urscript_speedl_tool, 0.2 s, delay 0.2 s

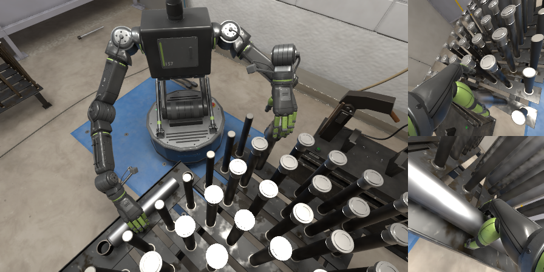R -269 943 236, 2 99 -11, 74 -9 -67, 81, tips 15 -1 124, 21 95 127, 4 95 125, -12 96 122, -28 96 106. L 243 597 472, 0 100 0, -11 0 99, 96, tips 15 12 123, 21 -106 124, 4 -106 125, -13 -107 122, -28 -104 102. Camera 963, 0 82 57, 100 0 0

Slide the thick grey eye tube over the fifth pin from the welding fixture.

speedl(in_tool([0.000, 0.000, 0.000, 0.00, 0.00, 0.00]), a=5) # right
rq_move(56) # right
set_thumb([-0.003, -0.017, -0.002]) # right
set_index([0.002, 0.014, -0.008]) # right
set_middle([0.000, -0.021, 0.000]) # right
set_ring([0.000, -0.026, 0.000]) # right
set_little([0.005, -0.048, 0.013]) # right
speedl(in_tool([0.000, 0.000, 0.000, 0.00, 0.00, 0.00]), a=5) # left
rq_move(0) # left
set_thumb([0.000, 0.000, 0.000]) # left
set_index([0.000, 0.000, 0.000]) # left
set_middle([0.000, 0.000, 0.000]) # left
set_ring([0.000, 0.000, 0.000]) # left
set_little([0.000, 0.000, 0.000]) # left
